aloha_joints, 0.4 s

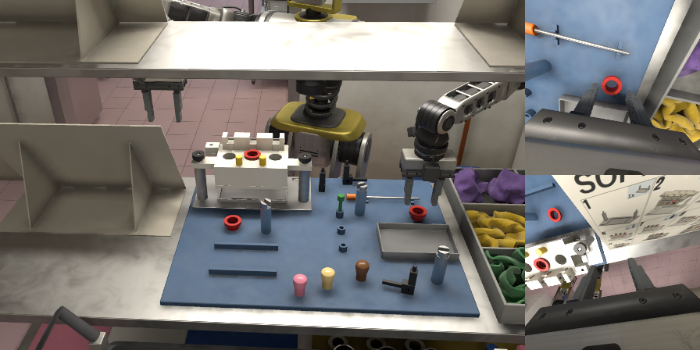R joints 120 37 -109 84 -67 92 24, 491 -201 1111, 0 0 -100, 34 -94 0, 54. L joints 105 84 -112 116 -92 83 -128, 354 381 945, 0 0 -100, -34 94 0, 50. Torso joints 429. Base. Camera 1380 448 1637, -77 -35 -54, -40 91 -2
[1.840, 1.461, -1.958, 2.025, -1.597, 1.452, -2.233, 0.45, 2.088, 0.647, -1.897, 1.471, -1.170, 1.610, 0.416, 0.49, 0.429, 0.000, 0.000, 0.000]

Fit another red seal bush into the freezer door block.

[1.826, 1.459, -1.965, 2.025, -1.607, 1.432, -2.230, 0.45, 2.088, 0.647, -1.897, 1.470, -1.170, 1.610, 0.416, 0.49, 0.429, 0.000, 0.000, 0.000]
